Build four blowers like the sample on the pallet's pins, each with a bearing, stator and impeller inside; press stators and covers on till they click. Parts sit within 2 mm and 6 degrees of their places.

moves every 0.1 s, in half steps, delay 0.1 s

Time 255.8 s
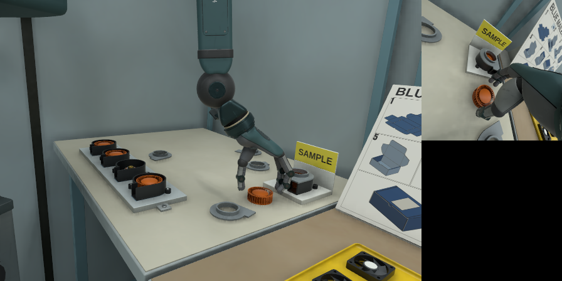C514 R533562405500600500600500505069t515505624i524588626m506589625e489423399

R500504500
hold
hold
R500500500t500506500i500497500m500495500
hold
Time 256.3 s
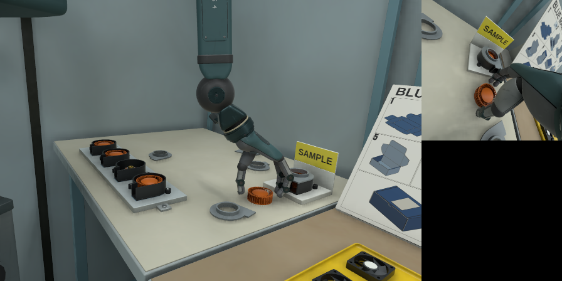C514 R533564405500600500600500505069t515505624i524588626m506589625e489425399

Rt500506500i500497500m500495500
Rt500505500i500497500m500495500
Rt500504500i500497500m500495500
Rt500504500i500497500m500495500
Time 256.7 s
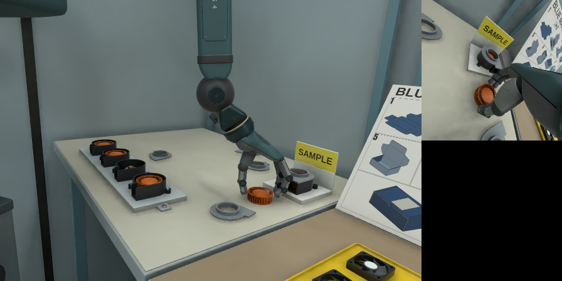C514 R533564405500600500600500505058t515511624i524585626m506583625e489425399

Rt500504500i500496500m500495500
Rt500499500i500496500m500500499
Ri500495500m500501500
Ri500494500
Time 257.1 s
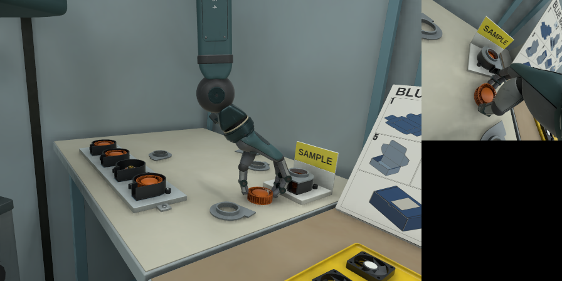C514 R533564405500600500600500505052t516513624i524580626m506579626e489425399

Rt500501500i500499499
Rt500506499i499499499m500497499
Rt500511499i499498499m500495499
Rt501512499i499495500m500495499
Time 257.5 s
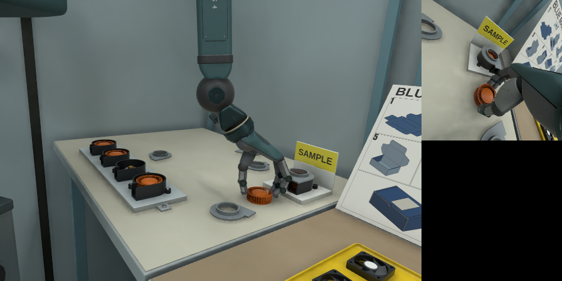C514 R533564405500600500600500505052t515512624i524578625m506580625e489425399

Rt501510499
R500492500t501510499i500493499m500494499
R500478500
R491460501m500495499
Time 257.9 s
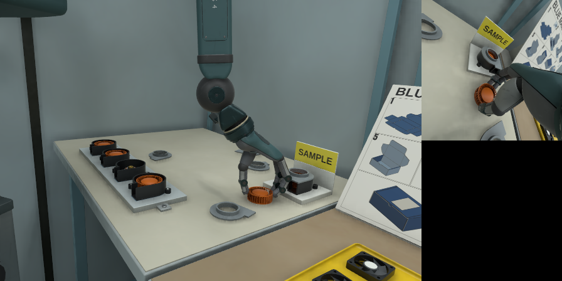C514 R533564405500600500600500505049t515514624i524578625m506579625e489424399

R476442505500498500500
R455442513500496500500
R429462521500494500500
R411480527500492500500
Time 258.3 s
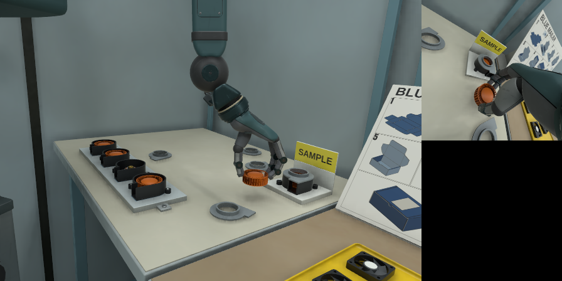C514 R528553407500600500600500506049t515514624i524578625m506578625e487413400

R402492528500492500500
R399498528500490500500
R402500528500488500500
R402500528500488503500
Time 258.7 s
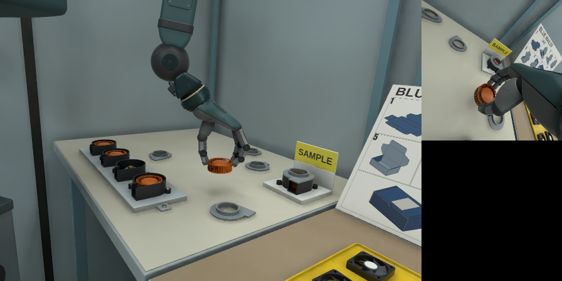C514 R508550412501600500599499513049t515514624i524578625m506578625e485410405

R401500529500488503500
R402500531500486500500
R402500531500482500500
R401500529500480500500
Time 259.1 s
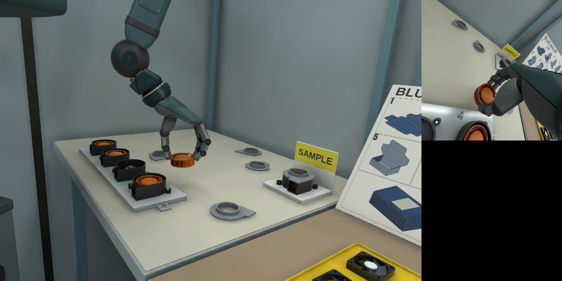C514 R486550418501600500597499523049t515514624i524578625m506578625e485413414

R401500529501480502500
R409506528501480502500
R423514523500480500500
R441518518500482500500
